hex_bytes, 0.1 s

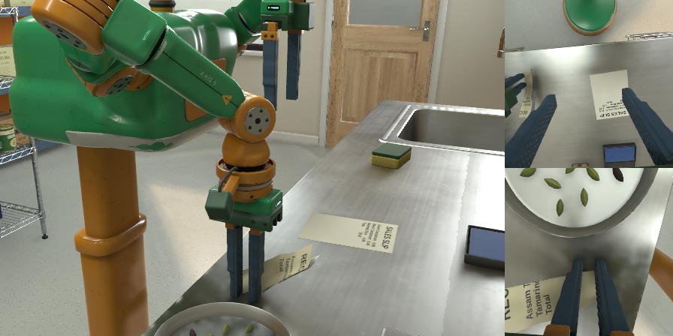R -6 362 573, 0 100 2, -91 -1 41, 14. L 45 150 758, 0 100 0, 40 0 92, 80. Camera 374, 0 33 95, 100 -1 0

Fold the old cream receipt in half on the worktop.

80B7F87DA800800800D30800800800800800800000
